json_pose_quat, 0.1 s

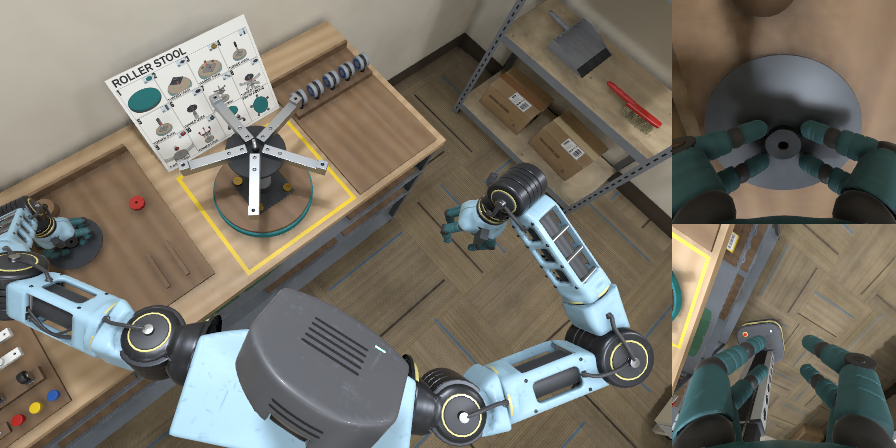R 404 -269 1127, 0 -1 -100, -12 -99 1, 36, tips 19 -26 131, 19 26 131, -19 26 131, -19 -26 131. L 273 700 794, 0 0 -100, 76 -64 1, 28, tips 19 22 109, 19 -22 109, -19 -22 109, -19 22 109. Base. Camera 83 10 1861, 36 -1 -93, 19 -98 9
{"right": {"position": [0.404, -0.269, 1.127], "rotation": [0.004, 0.998, -0.059, 0.000], "gripper": 0.036, "thumb": [0.019, -0.026, 0.131], "index": [0.019, 0.026, 0.131], "middle": [-0.019, 0.026, 0.131], "ring": [-0.019, -0.026, 0.131]}, "left": {"position": [0.273, 0.700, 0.794], "rotation": [0.002, 0.907, 0.422, 0.001], "gripper": 0.028, "thumb": [0.019, 0.022, 0.109], "index": [0.019, -0.022, 0.109], "middle": [-0.019, -0.022, 0.109], "ring": [-0.019, 0.022, 0.109]}, "base": [0.000, 0.000, 0.000]}

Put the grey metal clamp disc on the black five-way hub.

{"right": {"index": [0.019, 0.027, 0.131]}, "left": {"position": [0.273, 0.700, 0.793], "gripper": 0.022, "thumb": [0.019, 0.017, 0.109], "index": [0.019, -0.017, 0.109], "middle": [-0.019, -0.017, 0.109], "ring": [-0.019, 0.017, 0.109]}}
